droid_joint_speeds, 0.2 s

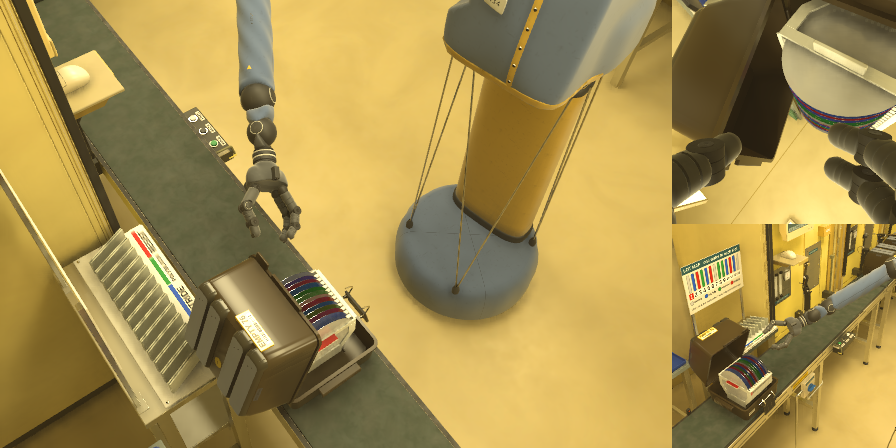R joints 65 58 -93 106 4 -1 -56, 863 -142 282, 62 73 -29, -73 39 -56, 70, tips 0 -47 176, 15 45 178, -15 46 178. Torso joints 854. Base. Camera 1495 618 1811, -41 -36 -84, -68 74 2

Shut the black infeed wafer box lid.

[0.19, 0.00, 0.11, 0.24, -0.48, -0.65, 1.07, 0.54, 0.000, 0.000, 0.000, 0.000, 0.000, 0.000, 0.000, 0.000, 0.000, 0.000, 0.000, 0.000, 0.00]
